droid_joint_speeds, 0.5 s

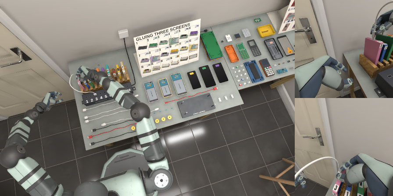R joints 103 3 54 49 10 -16 4, 706 77 192, -3 76 -65, 100 -1 -6, 1, tips 12 30 104, 13 51 105, 6 37 55, -8 35 49. L joints 117 24 -1 78 -35 -5 9, 642 221 107, 6 -66 -75, -100 -9 0, 13, tips 12 -22 104, 13 -57 106, 5 -36 62, -8 -34 56. Torso joints 698. Base. Camera 200 -170 1253, 25 -9 -96, -28 -96 2

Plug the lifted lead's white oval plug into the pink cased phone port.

[-0.02, 0.00, 0.00, 0.00, -0.01, 0.01, -0.01, 0.99, 0.000, 0.000, 0.000, 0.000, 0.000, 0.000, 0.000, 0.000, 0.000, 0.000, 0.000, 0.000, 0.00, 0.00, 0.00, 0.00, 0.00, 0.00, 0.00, 0.84, 0.000, 0.000, 0.000, 0.000, 0.000, 0.000, 0.000, 0.000, 0.000, 0.000, 0.000, 0.000, 0.000, 0.000, 0.000, 0.000]
